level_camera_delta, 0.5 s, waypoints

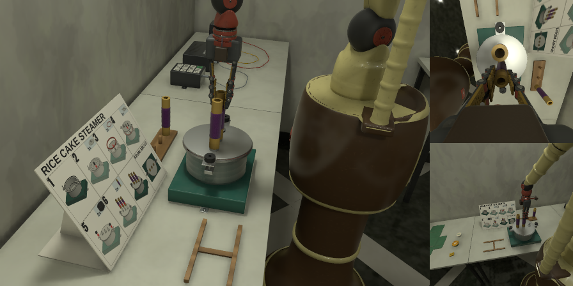R 45 473 1039, 1 100 -1, -98 1 19, 28. Base. Camera 760, 3 51 86, 100 -6 0

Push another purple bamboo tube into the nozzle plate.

R502502501500499500520
